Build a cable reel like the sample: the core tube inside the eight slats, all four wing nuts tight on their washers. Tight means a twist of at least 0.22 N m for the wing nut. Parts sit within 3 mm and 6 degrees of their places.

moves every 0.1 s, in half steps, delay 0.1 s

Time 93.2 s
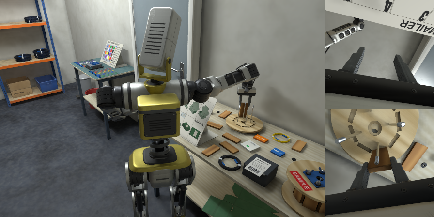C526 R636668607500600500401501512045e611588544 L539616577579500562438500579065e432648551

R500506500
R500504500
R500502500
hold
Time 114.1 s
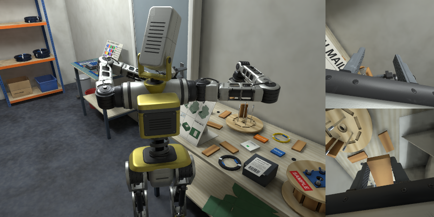C526 R600639580483596522421500438045e618595495 L531604600579500561535418455063e419581566

R466454552508500505500
R466456552507500507500
R464456555507500507500
R463454557508500505500
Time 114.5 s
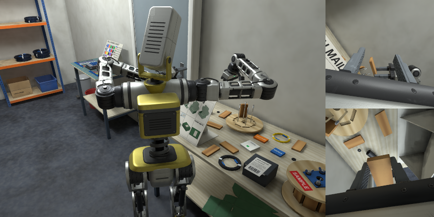C526 R593629591479594527421500439045e620595506 L531604600579500561535418455063e419581566

R462452554508500505500
R461454549508500505500
R456460538510500507500
R449466527512500508500
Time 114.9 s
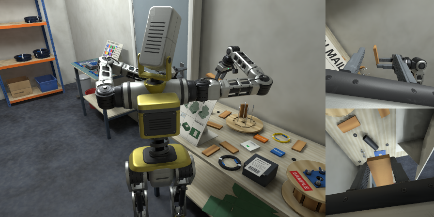C526 R584619602475591533421500438045e619595519 L531604600579500561535418455063e419581566

R436476511514500511500
R427484498516500513500
R424490489516500513500
R422490485517498514500e501508491
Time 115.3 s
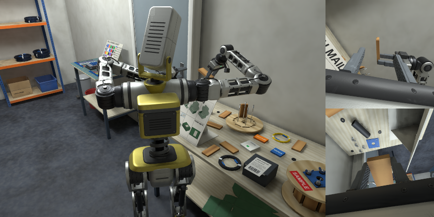C526 R570614604468585542421501439045e619595522 L531604600579500561535418455063e419581566

R422490485517498514500
R423488486517500514500
R429490488515500514500
R441494488512500510500
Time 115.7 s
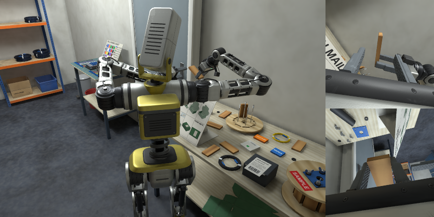C526 R554612601461576552421501439045e619596521 L531603600579500561535418455063e419581566

R458494492509498508500
R473496494506498506500
R487498499503500502500
hold
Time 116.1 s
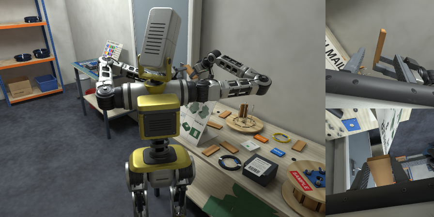C526 R546611599456570556421501438045e619596522 L531604600579500561535418455063e419581566

hold
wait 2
R498500496
R491500492
R483498486
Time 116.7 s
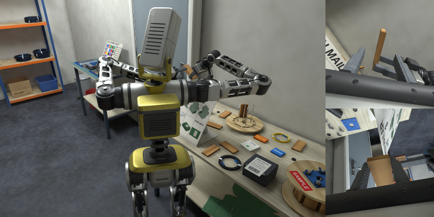C526 R545611599457570557421501439045e619596522 L531604600579500561535418455063e419581566

R475498479
R470500476
R467502474
R467500474
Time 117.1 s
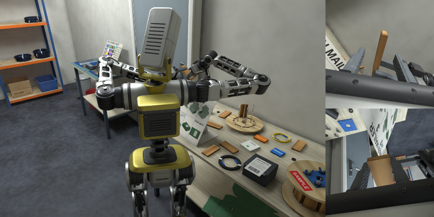C526 R540611595457570557421501439045e619596523 L531604600579500561535418455063e419581566

R472500477
R479500484
R487500491
hold
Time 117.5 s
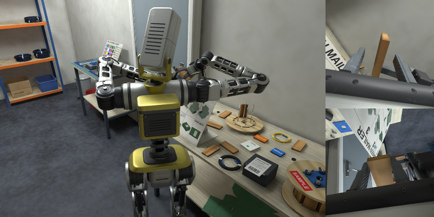C526 R534611590457570557421501439045e618596527 L531604600579500561535418455063e419581566

R498500499
hold
hold
L500500500499500502460
L500500500499500502460
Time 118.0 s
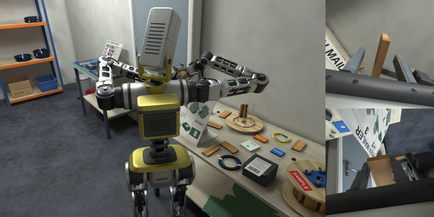C526 R534611590457570557421501439045e618596527 L531604600579500561535418455059e419581566

L500500500500500500460
L500500500500500500477
L500500500
hold
hold
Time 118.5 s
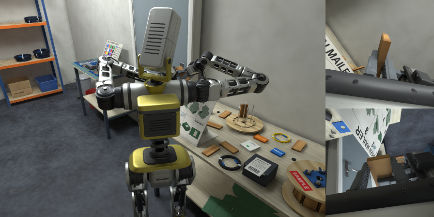C526 R534611590457570556421501438045e618596527 L531604600579500561535418455011e419580566

hold
R500500500500500500519
hold
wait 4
L500500500498500496500
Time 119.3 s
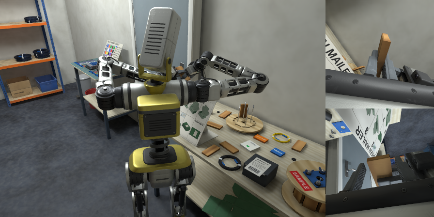C526 R534611590457570556421501438064e618596527 L531604600579500561536418455011e419580566

R501496498 L500500500493500493500
R504492498498500499500 L499500502486500489500
R504490498497500498500 L499500502481500485500
R502488497497500498500 L500500500475500479500
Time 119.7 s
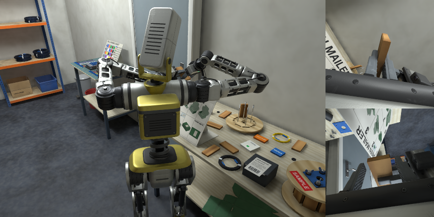C526 R534610590457571556421501438064e618596527 L531604600579500561530413461011e419583566

R502484497497500498500 L500500500472500477500e495526504
R504484498497500498500 L501500498470500476500
R504486498498500496500 L500500500470500476500
R504486498497500498500 L500500500470500476500
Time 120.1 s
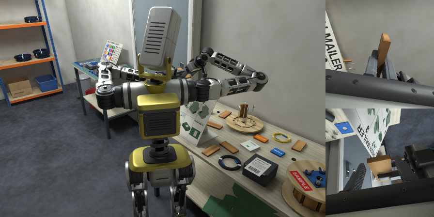C526 R535607589458573554421501438064e617595529 L531604600579500562515403481011e417588567

R504484498497500498500 L499500502470500476500
R504484498497500498500 L500500500469500478500
R502484497495500497500 L500500500472500477500
R500484500 L500500500472500477500
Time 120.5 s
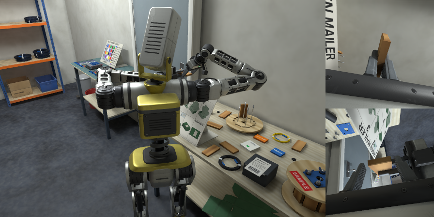C526 R536604589460575552421500438064e617594532 L531604600579500562498400503011e416596567

R498486503497500498500 L500500500470500476500
R497488505497500498500 L501498498470500476500e498528499
R497490508498500496500e491488521 L501500498470500476500e498526499
R495490508498500496500 L500500500470500476500
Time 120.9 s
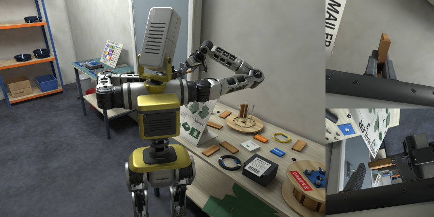C526 R535601589461577550421500438064e615593537 L531604600579500562480405525011e416603567

R492488509497500498500 L500500500470500476500
R492488509495500497500 L500502500470500476500
R495486508 L500500500470500476500
R495488508497500498500 L500498500470500476500
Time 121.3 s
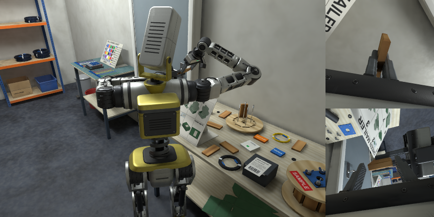C526 R534598591463580548421501438064e613591542 L531604600579500562464418545011e416610566

R495488508497500498500 L501498498472500477500
R495490508497500498500 L500500500475500479500
R496492507 L499502502478500483500
R496494502498500499500 L500500500484500487500
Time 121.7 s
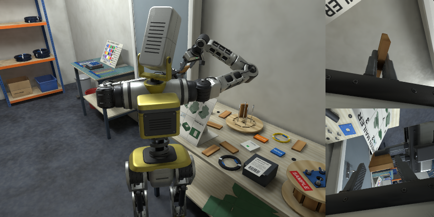C526 R533596593464581546421500438064e610589546 L531604600579500562453436560011e417617565

R499496502 L500500500489500491500
R499498502
hold
hold
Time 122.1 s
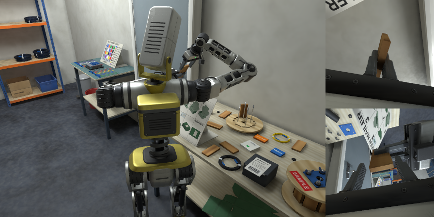C526 R532595593464582545421500438064e609589548 L531604600579500562449443565011e418620564

R498500499
R497500498
R498500496
R498500496
hold
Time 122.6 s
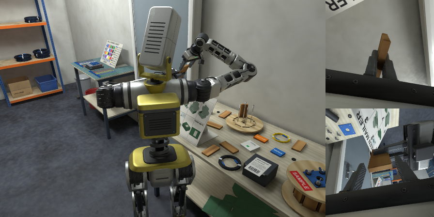C526 R532595593464582546421500438064e609589548 L531604600579500562449443564011e418620564

hold
hold
R500500500500500500460
R500500500500500500460
R500500500500500500460
